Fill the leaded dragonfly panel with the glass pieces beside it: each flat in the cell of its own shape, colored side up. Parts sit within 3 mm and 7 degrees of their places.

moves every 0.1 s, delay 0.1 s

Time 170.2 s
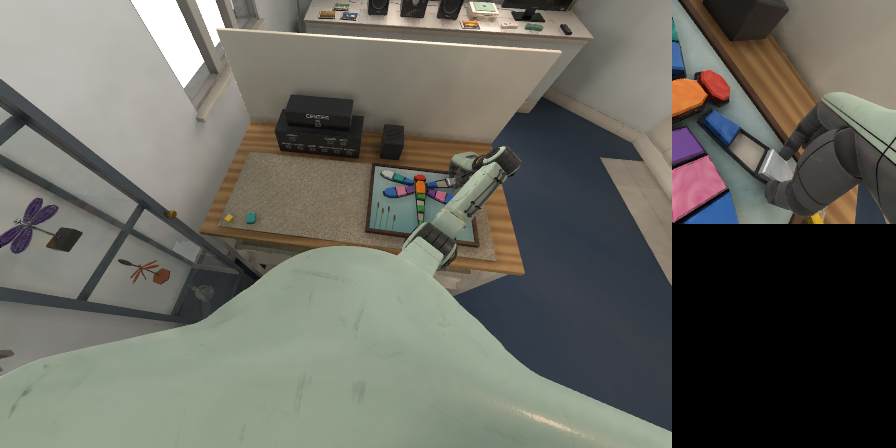C562 R617677393518598502488500599017t520531648i520582650m508554576r487551567e555628301

R500499500i500501500
R500492500
R500484500t500499500m500500501r500500501
R505483499500504500500t500499500m500499506r500498506
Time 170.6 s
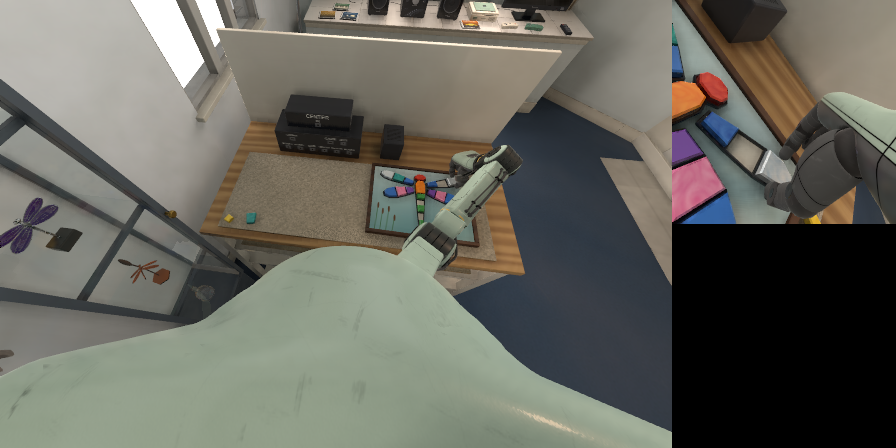C562 R617675393518598502488500599020t519530648i520583650m508554576r487551567e555628301

R512485498500509500500t500501500m500498513r500498512
R524488495500518501500t500504500i500496500
R535491492500526500500
R540498491500529500500t500501500i499500500
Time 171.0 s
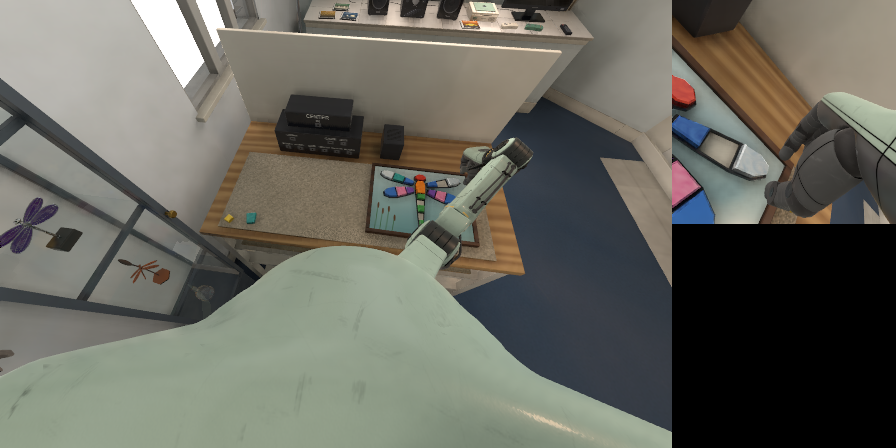C562 R622669392517599499503500600017t519531648i520583650m508552587r487549578e557627302

R538504492500529499500t500504499i500496499m500501500r500500499
R527508494500521499500t500499500i500501500m500501501r500500501
R515509497500511499500t500502500i500497500m499500500r500499500
R507506499500505499500t501505499i501494499m500500497r500500497
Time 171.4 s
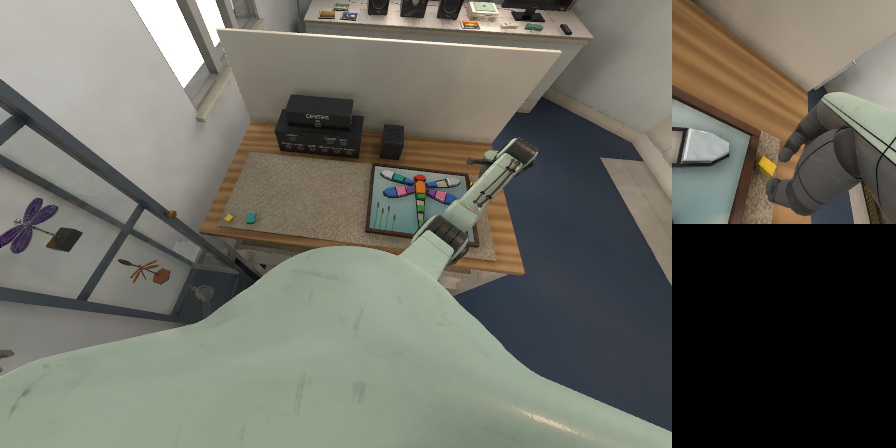C562 R637670388515599493542500591013t520534648i520579649m508552589r487549579e560623303

Rt501509498i502490498
Rt500498501i500502501m500500502r500500501
Rm500500503
R500501500
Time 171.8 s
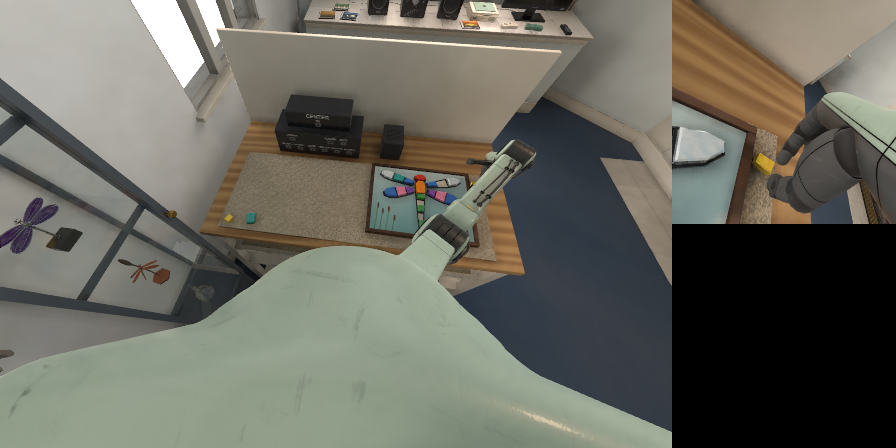C562 R639672388515599492546500589008t520537648i521576650m508552588r487548578e560622304

R501503504500499500500i499501500
R501505510500497500500
R502509511500497499500
R502512509500498499500
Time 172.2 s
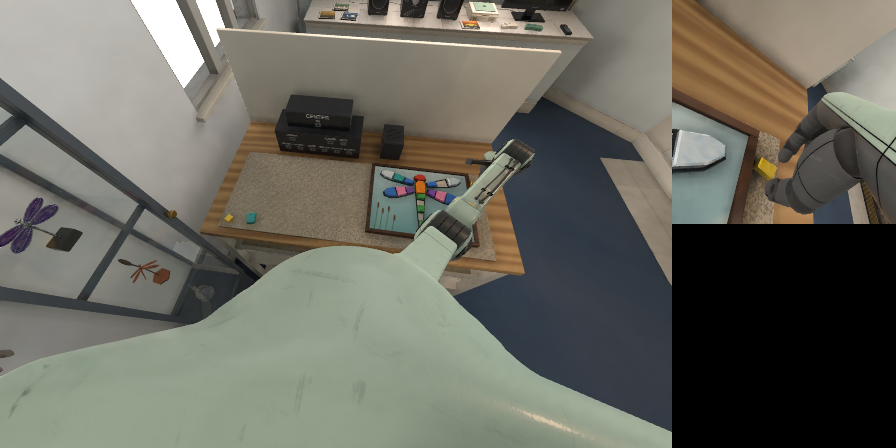C562 R640673391515599492543500590013t520534649i520579650m508552589r487548579e561620305

R500514505
R500512502t500503500i500498500
R500510500t500506500i501495500
R500506500t500506500i501495500
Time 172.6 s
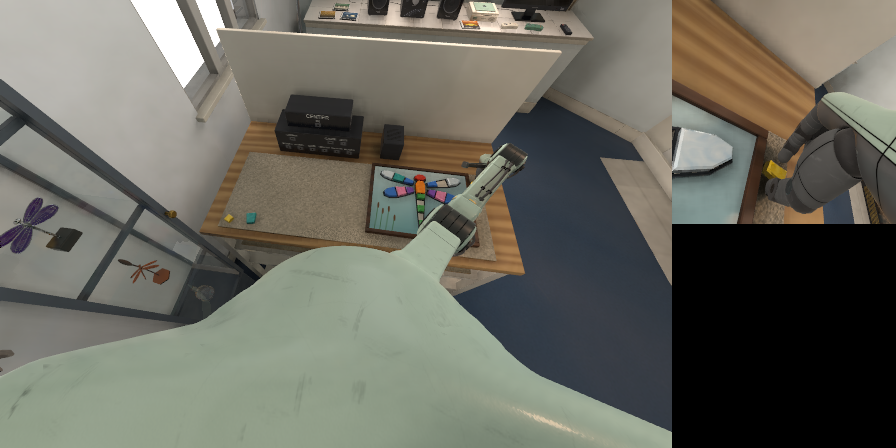C562 R640679393516598492542500591012t520534649i520578650m508552589r487548579e562617307

R500504500t500506500i501494500
Rt500505500i501495500
Rt500501499i500498499
R499502499t500505498i500495498m500500499r500500499
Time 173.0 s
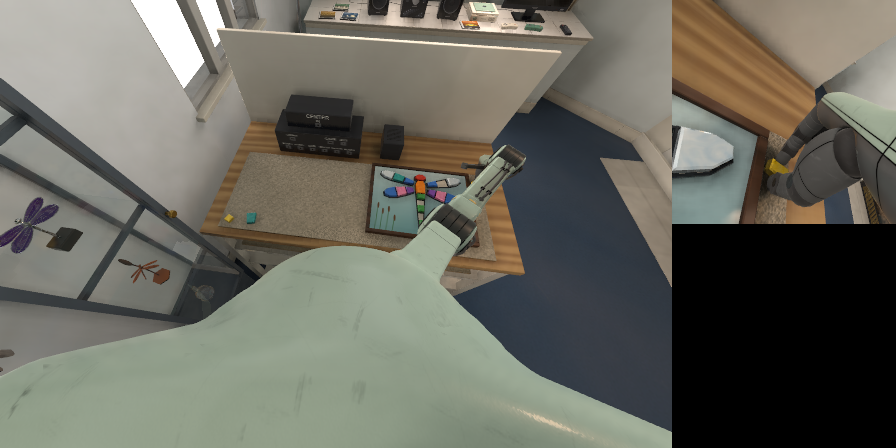C562 R640680393516598493542499591004t520540649i521574651m508552589r487548579e562616307

R499499499t501508497i501491497m500500496r500500497
R500493499t501510497i502489497r500500496
R500484499t501508498i502491498m500500496r500500496
R500478500t501505499i501495499m500500496r500500497
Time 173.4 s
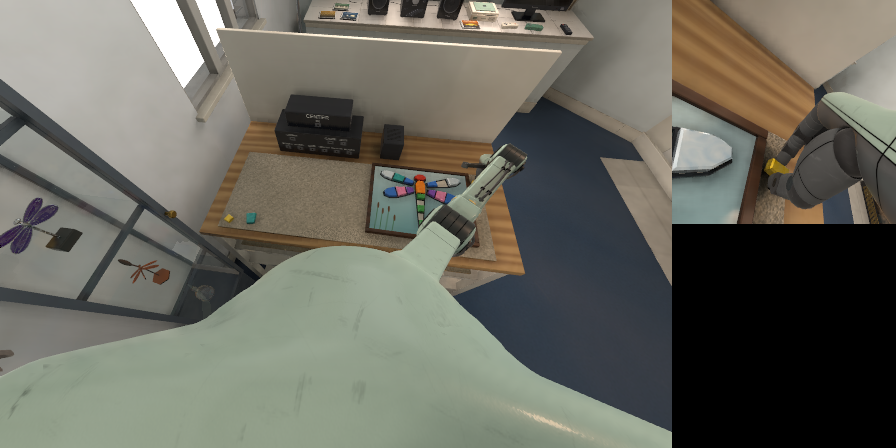C562 R640679393516598493542500591003t520541648i521573650m508553586r487548577e562617307

R500484500t500504499i500496499m500500496r500500497
R500493500m500500496r500501497
hold
Rm500500499r500501499
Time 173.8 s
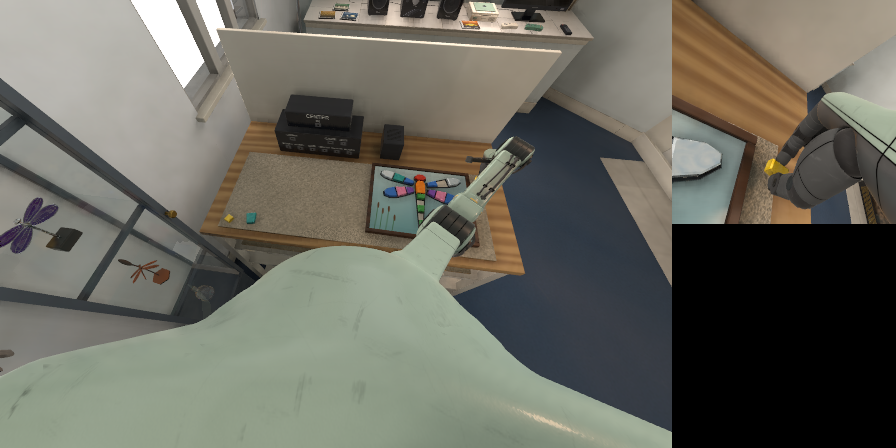C562 R640673393516598493542500591003t519540649i521573650m508553580r487549572e562617307

hold
R500496500
R500490500e501490500
R500483500e501481500
R499477500e501477500
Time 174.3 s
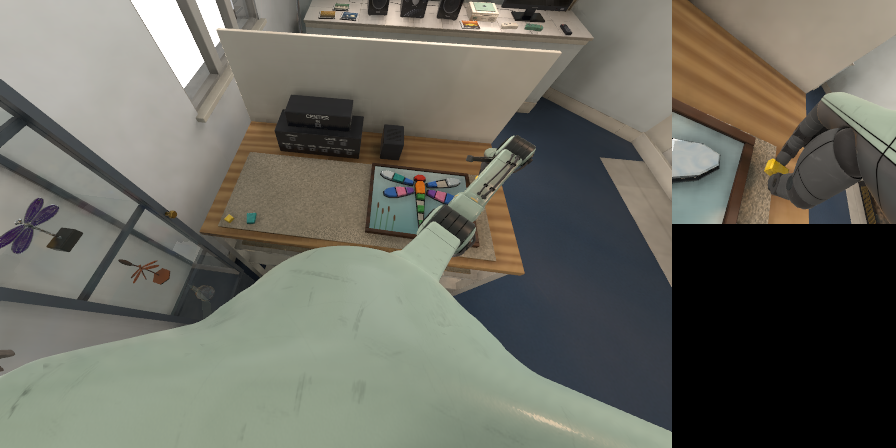C562 R640672393516598493542500591003t519540649i521573650m508553580r487550571e562617307

R499474499e500478500
R499475500e501478500
R500477500e501478500
R500478500e501478500
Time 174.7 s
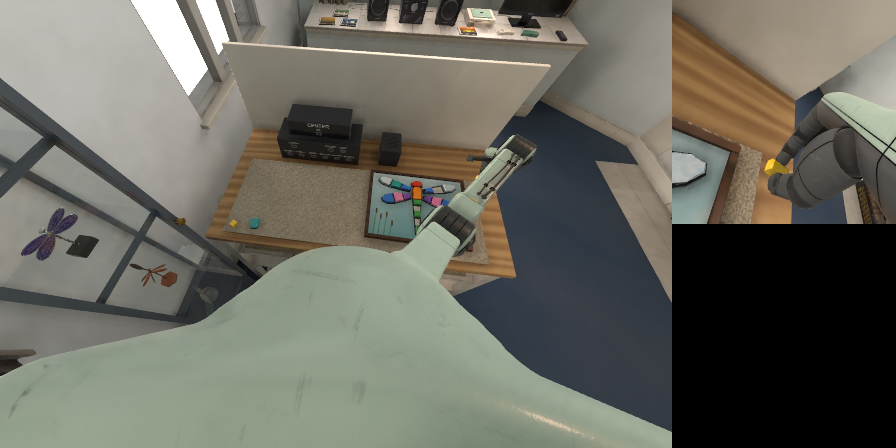C562 R640671393516598493542500591003t519540649i521573650m508553580r487550571e562617307

R500478500e501478500
R500479500e501478500
R500479500e501478500
R500479500e501478500
